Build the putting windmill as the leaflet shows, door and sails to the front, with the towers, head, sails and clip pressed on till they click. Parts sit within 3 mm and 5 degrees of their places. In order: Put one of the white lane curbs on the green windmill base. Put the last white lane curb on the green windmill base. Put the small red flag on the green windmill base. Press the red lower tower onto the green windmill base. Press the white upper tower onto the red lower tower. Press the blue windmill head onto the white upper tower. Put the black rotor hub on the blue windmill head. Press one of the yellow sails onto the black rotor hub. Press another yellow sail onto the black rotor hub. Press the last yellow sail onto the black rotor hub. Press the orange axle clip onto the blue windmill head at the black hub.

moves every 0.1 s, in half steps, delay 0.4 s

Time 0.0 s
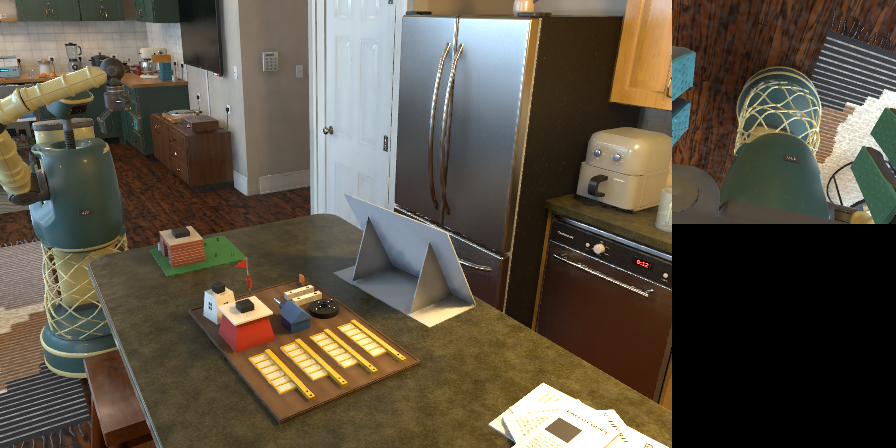C521 R292610790499600500414500449112e182595764

hold
R500498500
R500490500e500490500
R500480500e500480500
R499470503e499470498
R500464500e499462498
R500456500e500456500
R500448500e502454503
R501446502e503454505
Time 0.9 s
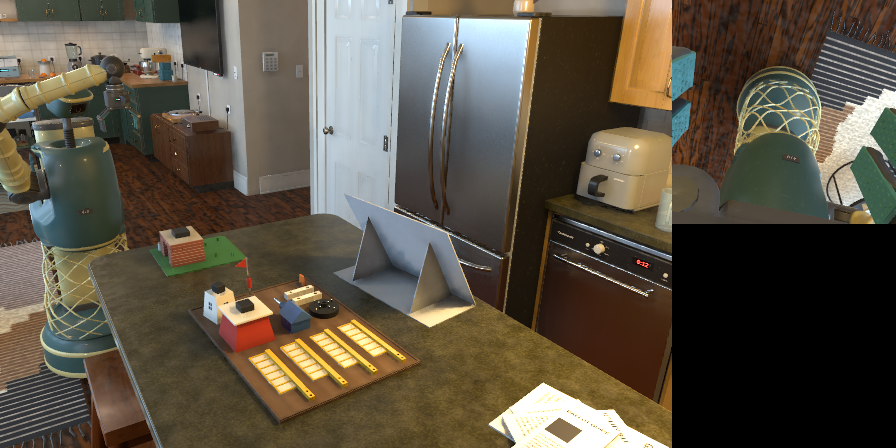C521 R292607790499600500414500449112e183593765

R500452500e501456502
R500458500e500458500
R500458500e500458500
R500456500e500458500
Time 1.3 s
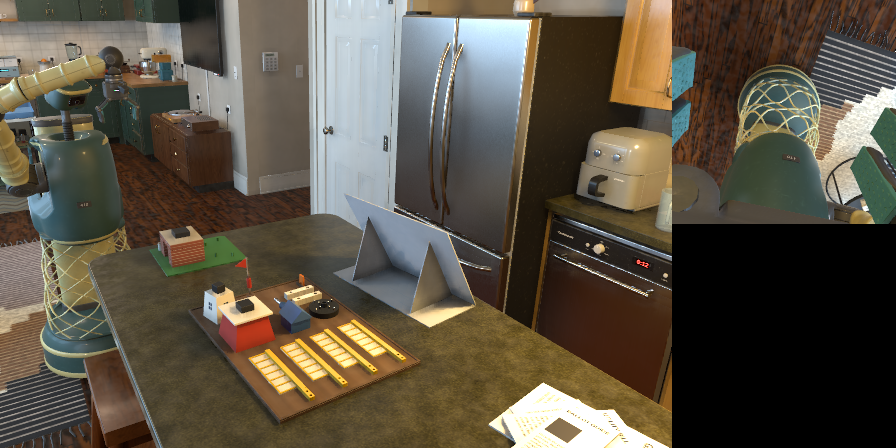C521 R291598790499600500414500449112e183584765

R501460502e499458498
R500460500e499458498
R500456500e500456500
R500454500e500456500
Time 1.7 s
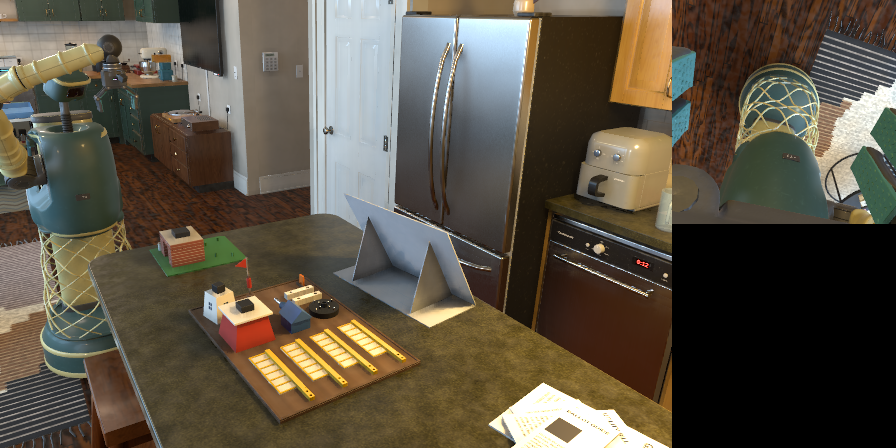C521 R292588790499600500414500449112e183575765

R499454503e500456500
R500458500e500458500
R500458500e500458500
R500458500e500458500
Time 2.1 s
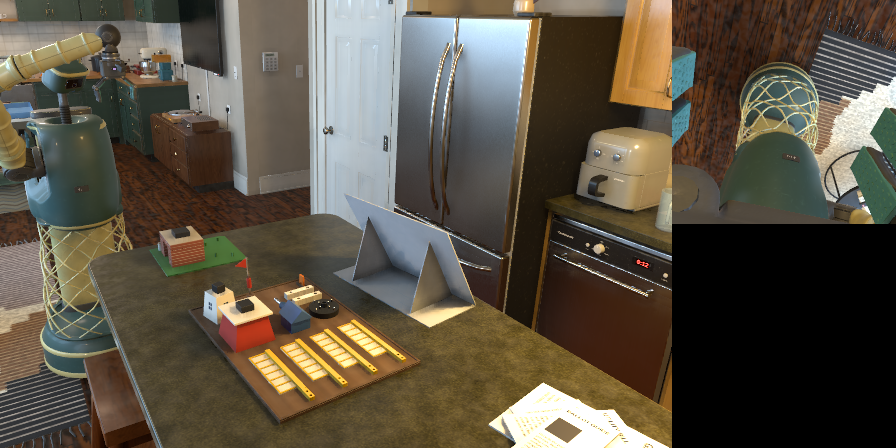C521 R292577790499600500414500449112e183563765

R500458500e500458500
R500460500e500458500
R500458500e500458500
R498458501e500458500
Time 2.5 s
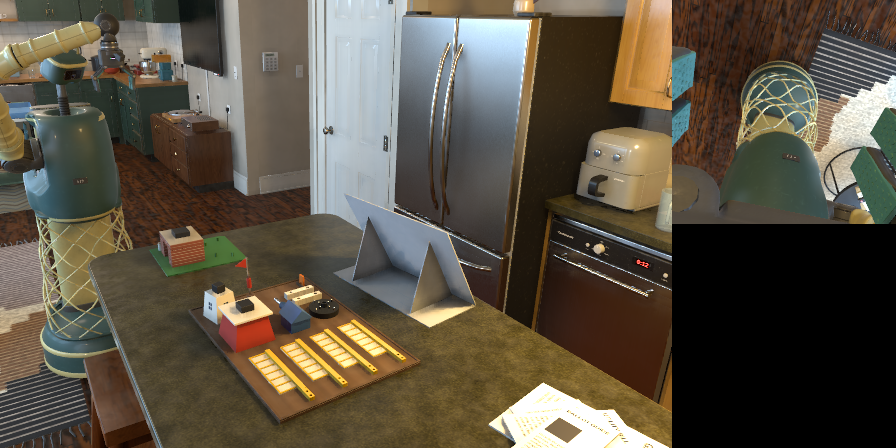C521 R292569790499600500414500449112e183556765

R499460503e500460500
R501462502e500460500
R500462500e500460500
R500464500e499462498
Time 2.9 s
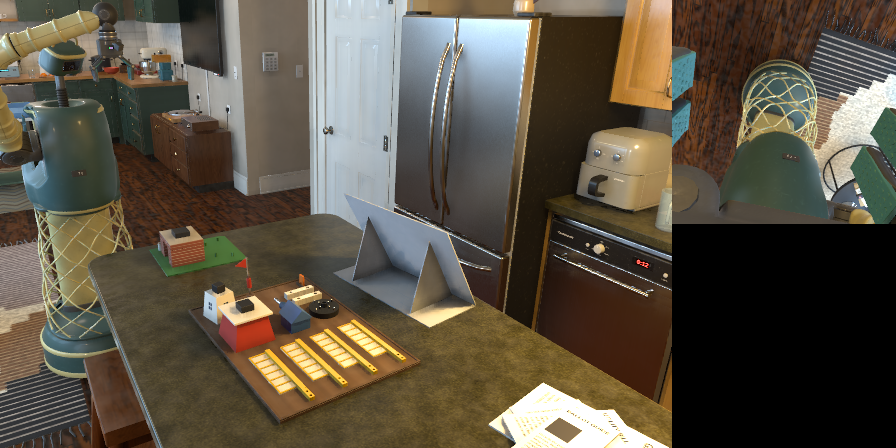C521 R292560790499600500414500449112e183547765

R500470500e497464495
R500480500e498474497
Re499488498
hold
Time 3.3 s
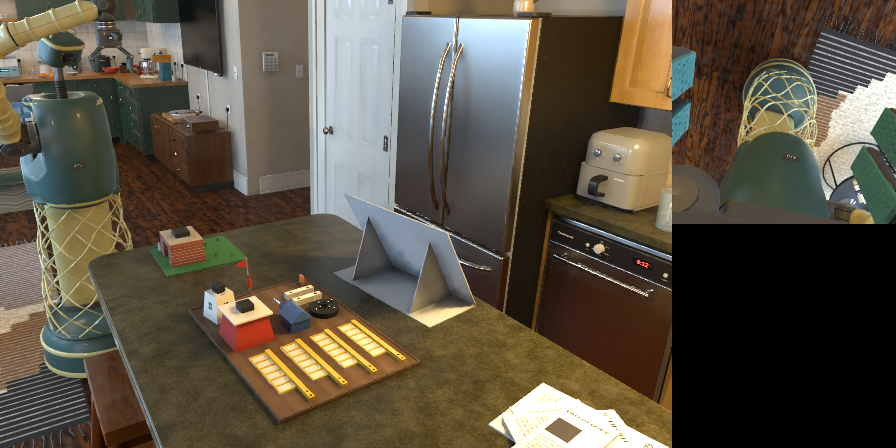C521 R292552790499600500414500449112e183538765

hold
hold
R481512499500498500460
R460532497500496500460
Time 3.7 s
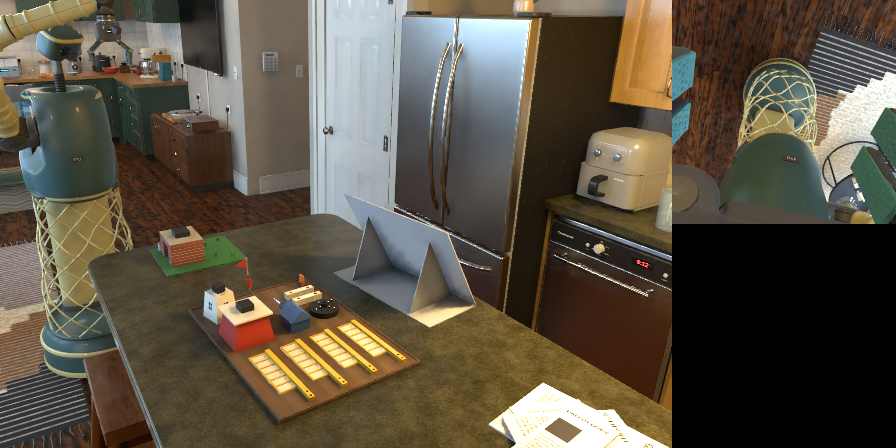C521 R291548790499600500414500449112e182533764

R434556493500490500460
R417572491500484500460
R406580491500480500460
R403582490500480500473
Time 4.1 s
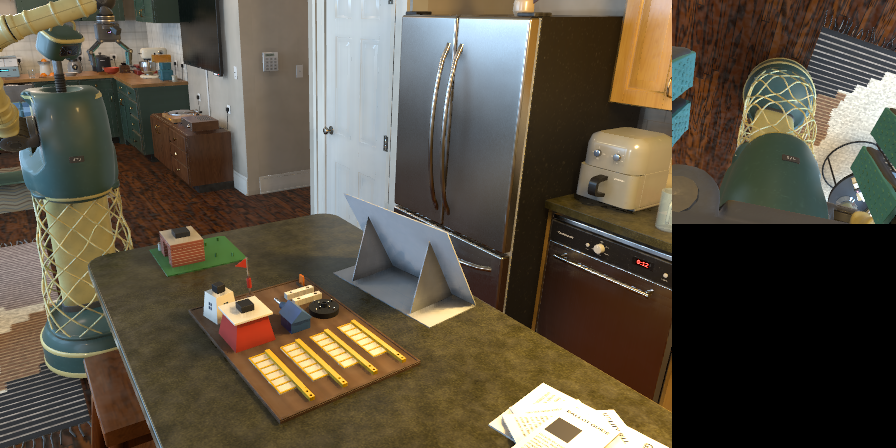C521 R290549790499600500414499449112e181533764

R407580492501480502500
R417576496503482501500
R437560498
R459540500501496502500
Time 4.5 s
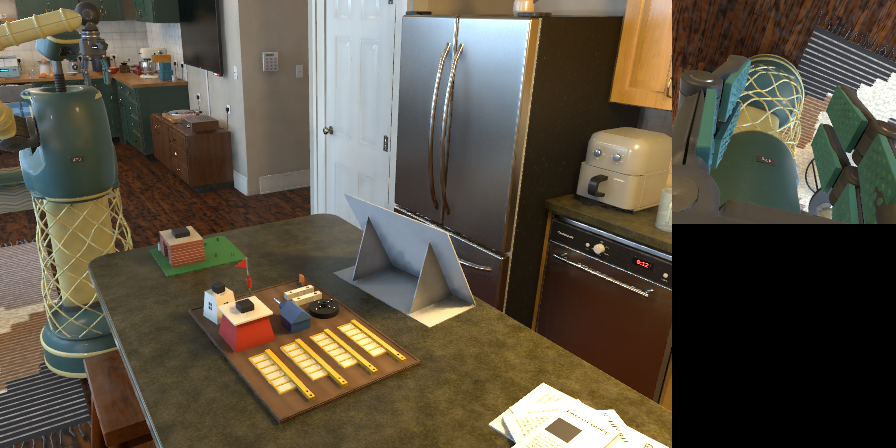C521 R274564789500600499420499440048e165540753

R480518502
hold
R500500500
hold
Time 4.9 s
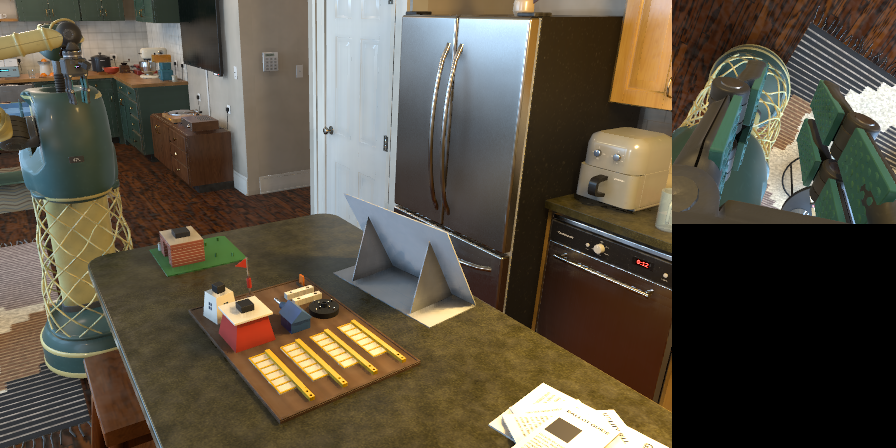C521 R256580787500600500427500431034e148550744

hold
hold
B501500501
B504500506
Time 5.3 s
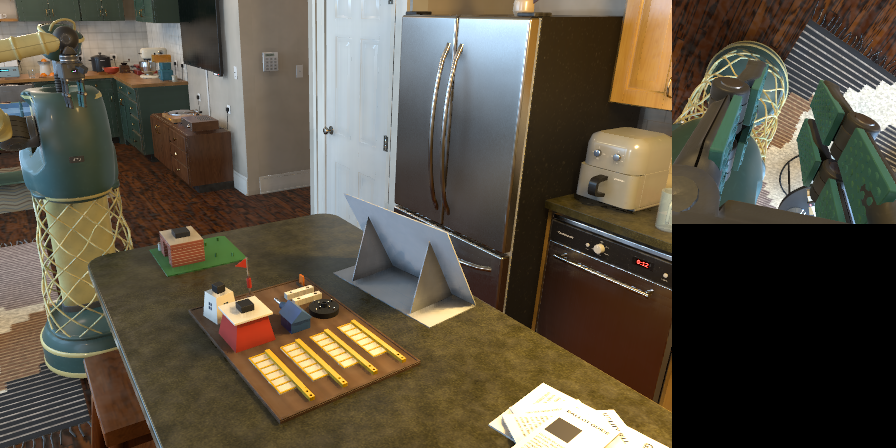C521 R254582787500600500428500431034e145552744

B508500512
B513500519
B517500526
R504500500 B522501533
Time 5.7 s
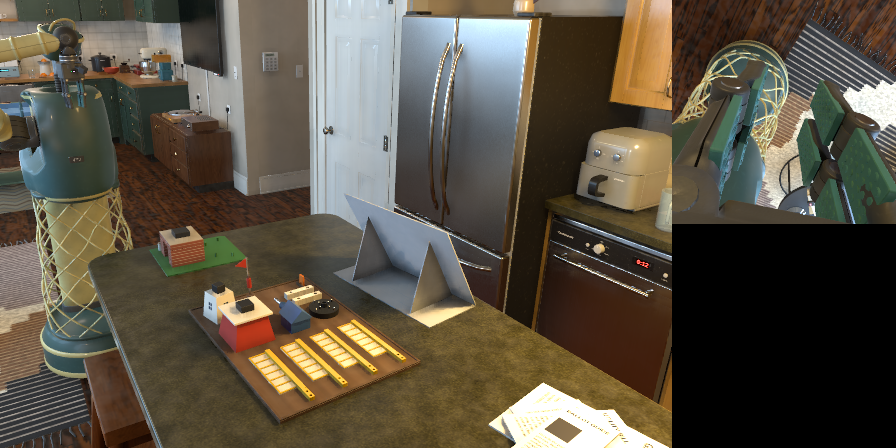C521 R254582787499600500428500431034e145552743

B526501540
B530501544
R484494525 B534502549
B537502554
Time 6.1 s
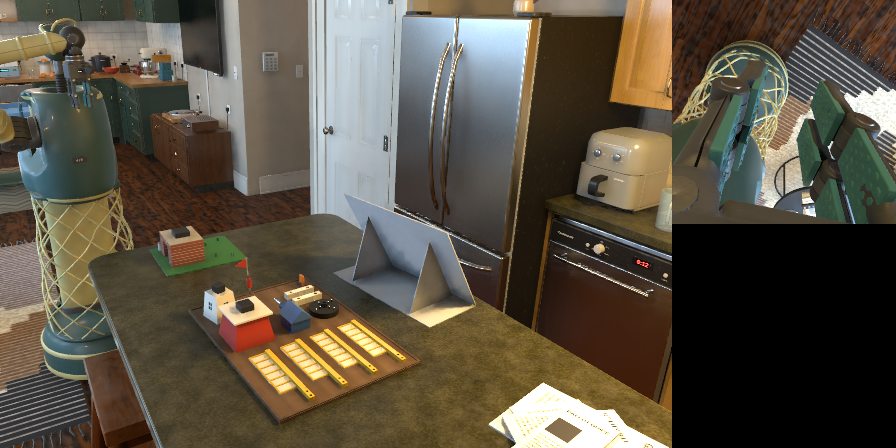C521 R262582785499600500431500427034e156552737

R499500510500498500500 B541502557
B544503562
B547503567
B550503570
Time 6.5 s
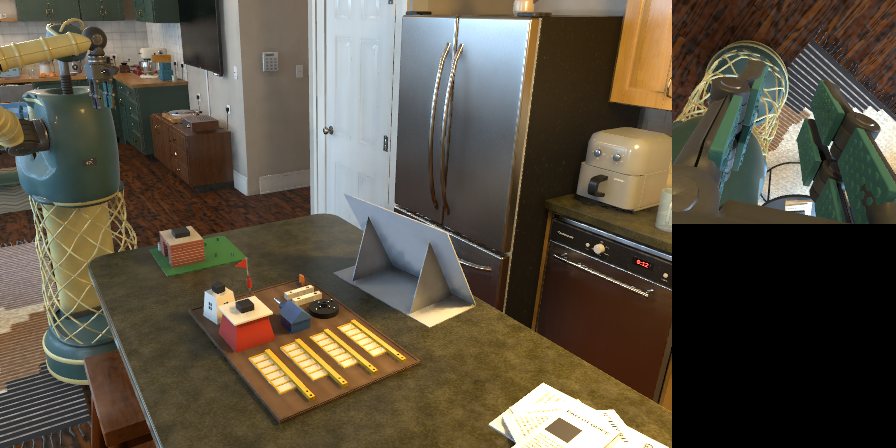C521 R284582785500600500442500419034e183550725

B552504574
B554504578
B556504579
B558505581
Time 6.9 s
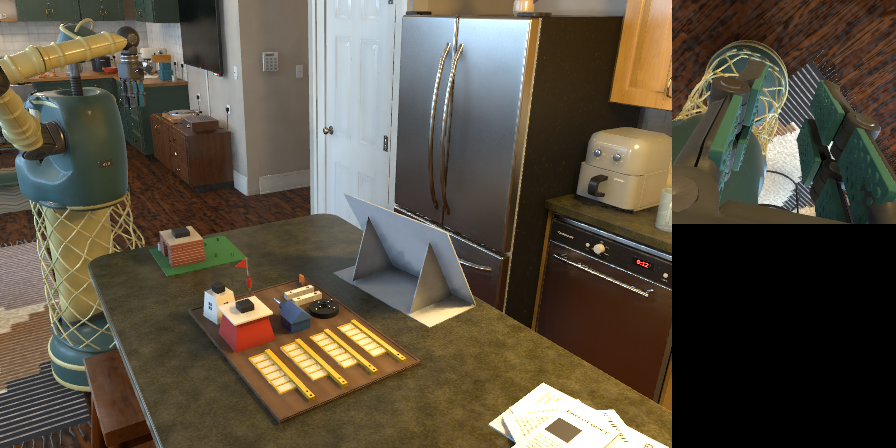C521 R313582790500600500459500409034e226550711

B559505584
B559505583
B560505584
B560505585
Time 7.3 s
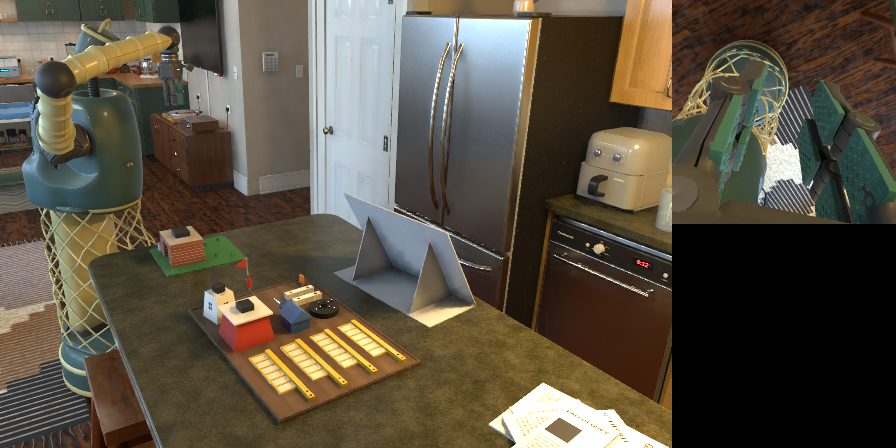C521 R347582804500600500481500402034e281550706

B559505584
B557505583
B557505582
B556505579
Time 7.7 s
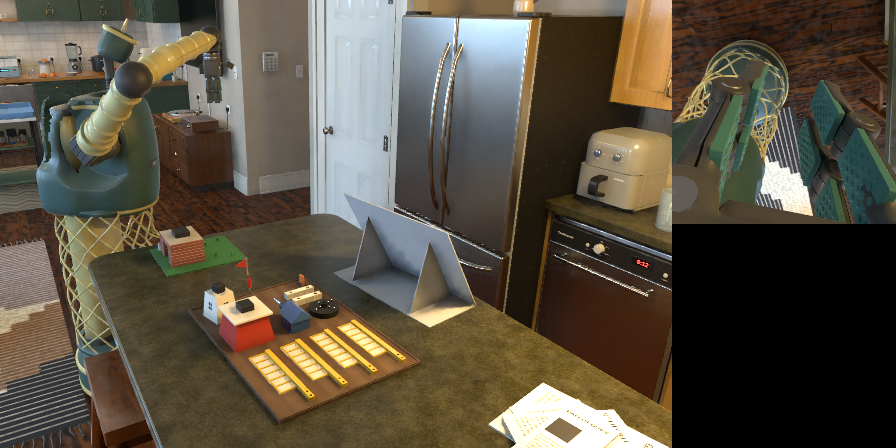C521 R387583829499600500510500400034e359552721

B554505576
B552504574
B550504570
B547504566
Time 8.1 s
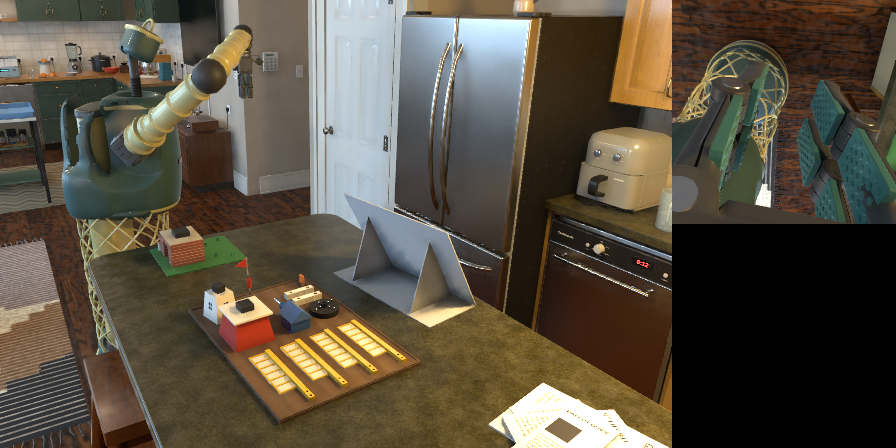C521 R411582862500600500534500406034e412552749

B544504561
B541503556
B537503550
B533502545
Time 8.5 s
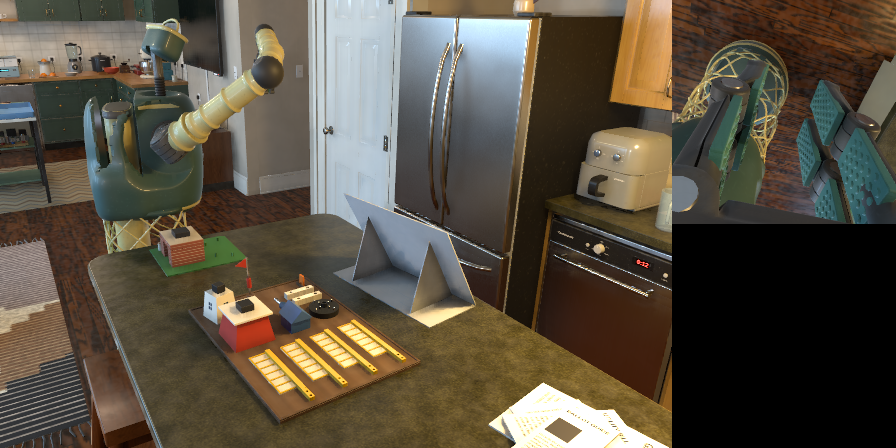C521 R424582891500600499552500415034e443552775

R499500498 B530502538
B526502533
B522501527
B517501520
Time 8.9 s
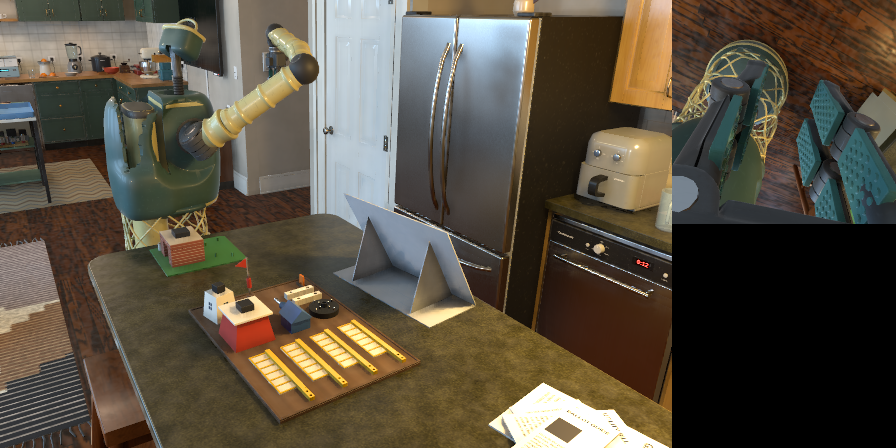C521 R432582919500600499567500426034e472552809

B513501515
R497498495 B508501511
B504501505
hold
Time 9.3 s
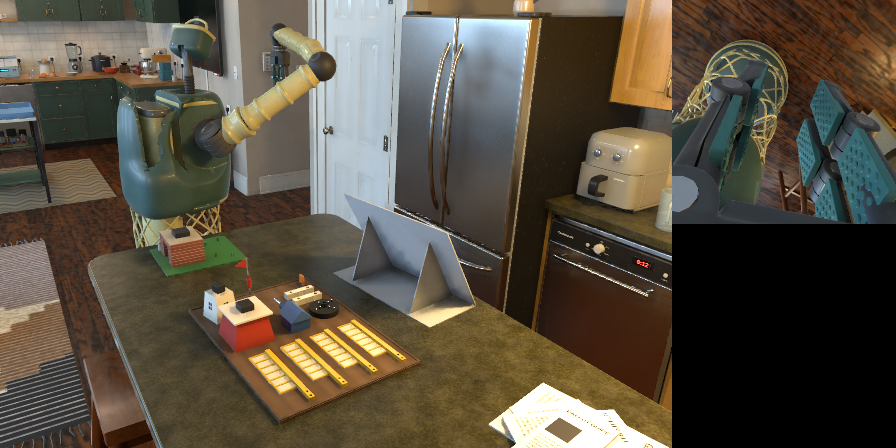C521 R434582938500600499575500434034e486552833

R499498498
hold
hold
hold
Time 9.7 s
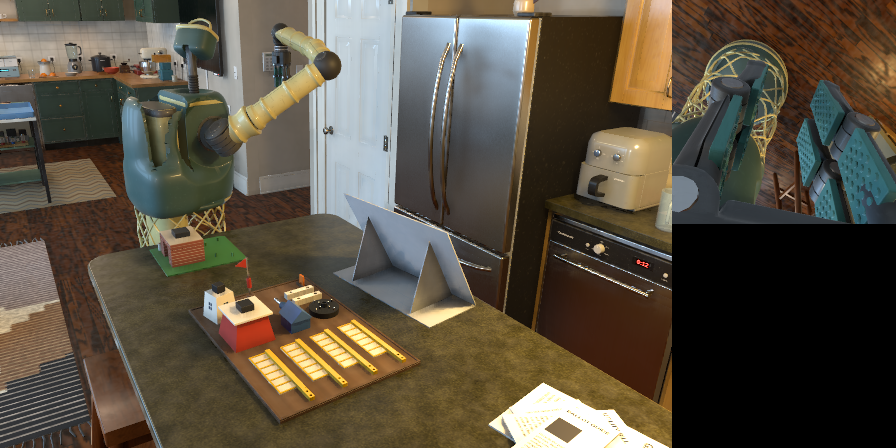C521 R435582943500600499577500437034e490552840

hold
hold
hold
B500500500
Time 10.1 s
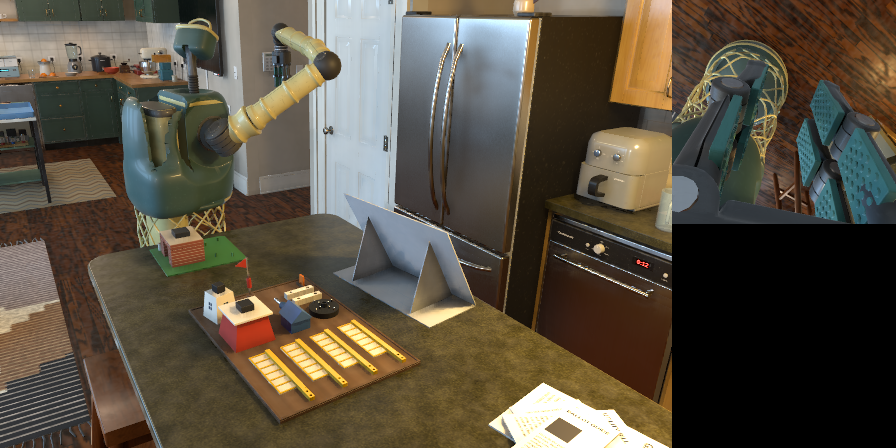C521 R435582943500600500577500437034e490552840

B502500498
B506500494
B512500488
B519500481
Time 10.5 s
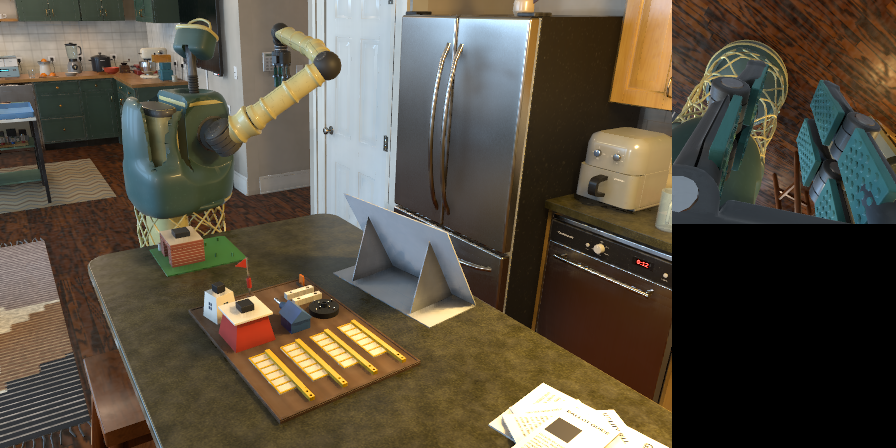C521 R435582943500600500577500437034e490552840

B525499474
R503500501 B530499467
B535498462
R502500499 B541498457
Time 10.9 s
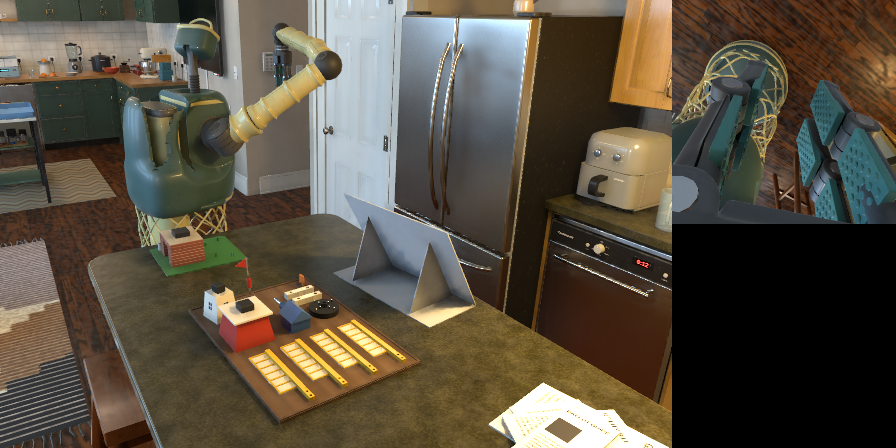C521 R437582943500600500577500436034e492552841

B546497454
B550496451
B555496449
B559496448
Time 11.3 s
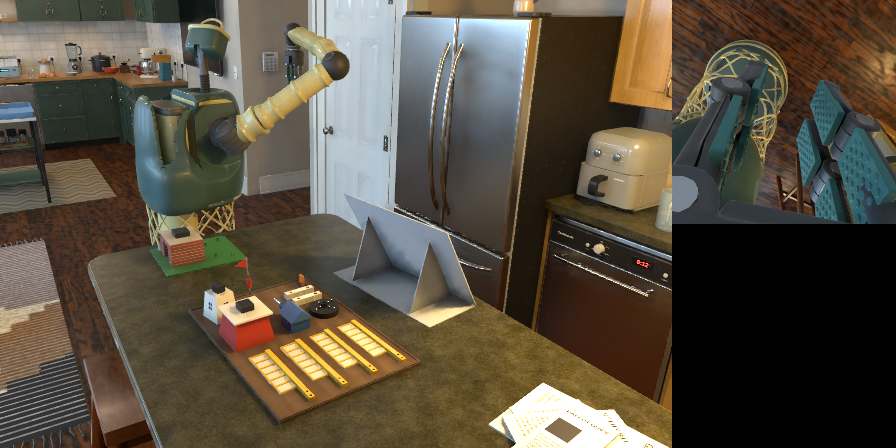C521 R453582943500600499572500431034e500552837

B562495446
B566495444
B568495444
B570495443
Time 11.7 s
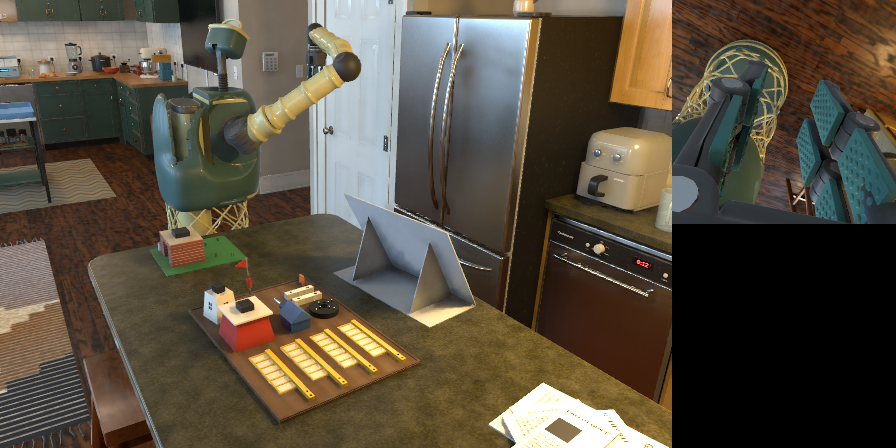C521 R479582939500600500562500422034e512552827

B572495442
B572495441
B573495441
B573495441
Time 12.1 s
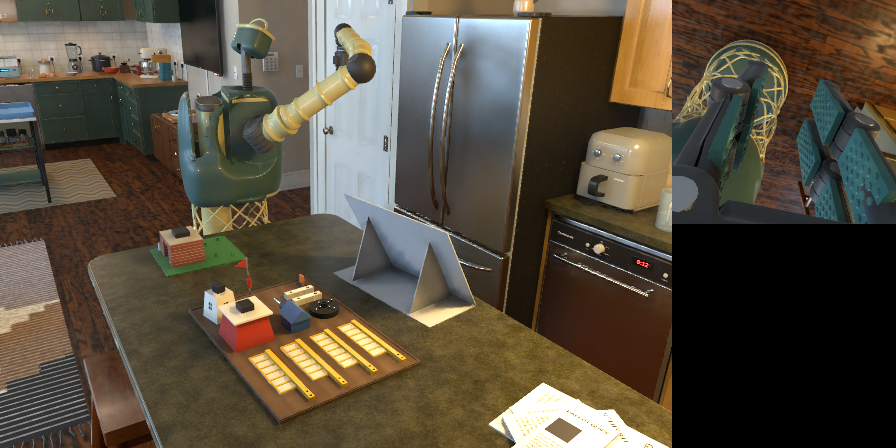C521 R513582929500600500548500412034e526552812

B572495441
B571495443
B570495444
B568495445
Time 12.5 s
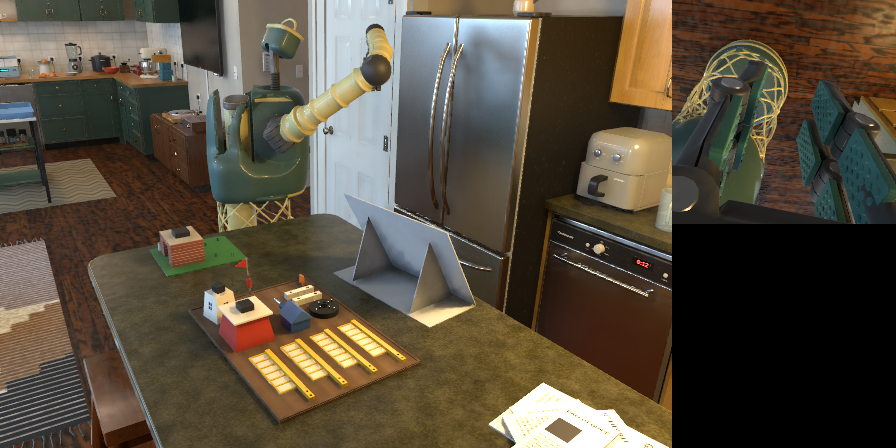C521 R547582911500600500531500405034e539552795

B565496448
B562496451
B559497453
B555497457
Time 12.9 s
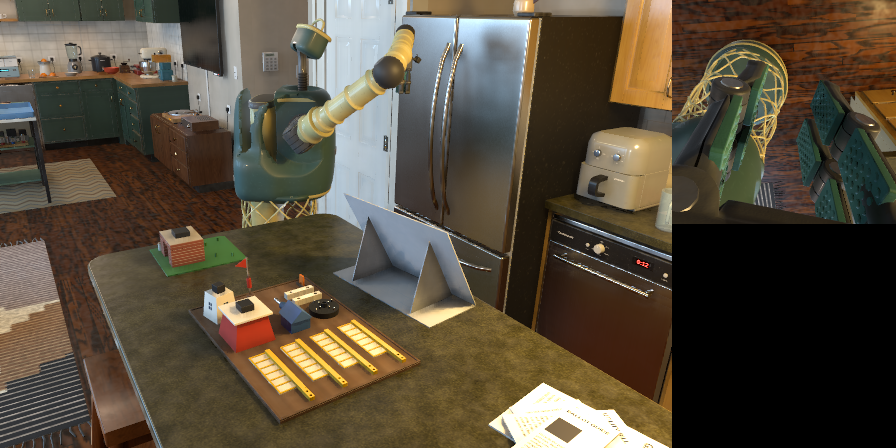C521 R578582889500600500514500401034e548552775

B551497460
B546498465
B541498470
B536499473
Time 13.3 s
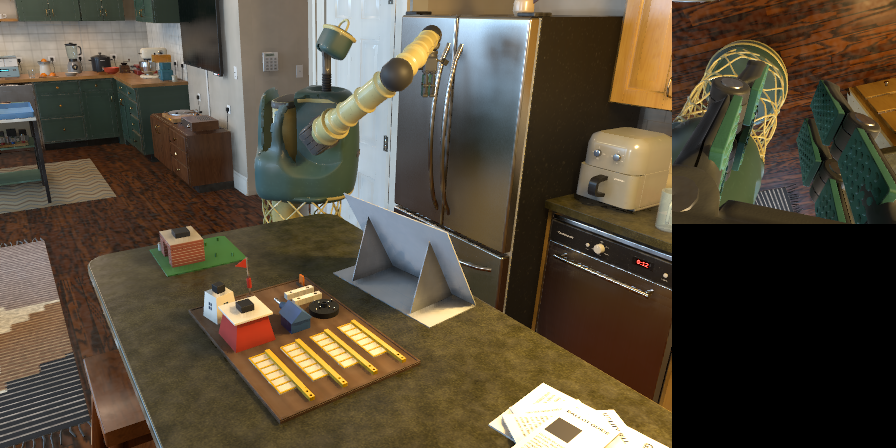C521 R601582864500600500498500400034e554552757

B531499479
B525499483
R497500504 B519499488
R498498505 B513500492
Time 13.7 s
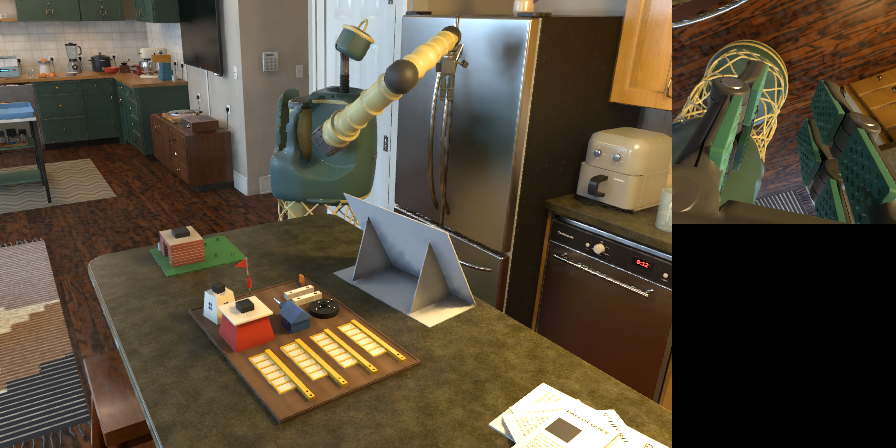C521 R617582841499600500484500401034e556552740

B508500496
B504500497
R498500501 B505500495
B511500489
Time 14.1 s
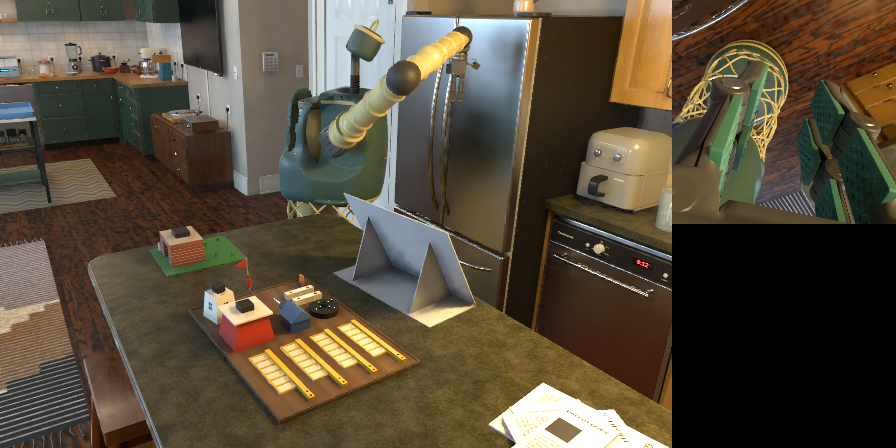C521 R623582831499600500479500402034e556552735

B518499485
B524499482
B530499481
B537499477
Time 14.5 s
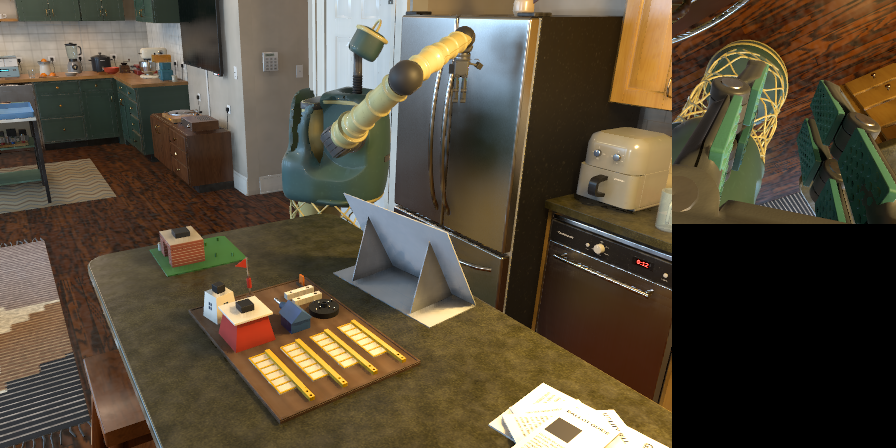C521 R625582829500600500478500402034e558552733

B543499473
B548499468
B552499464
R499500498 B557498460
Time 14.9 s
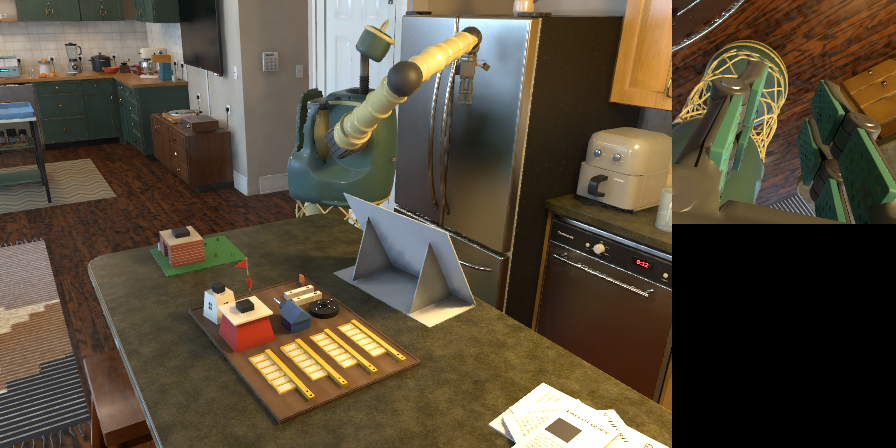C521 R629582817500600500472500404034e557552726

B561498456
B564498454
B567498451
B569497448
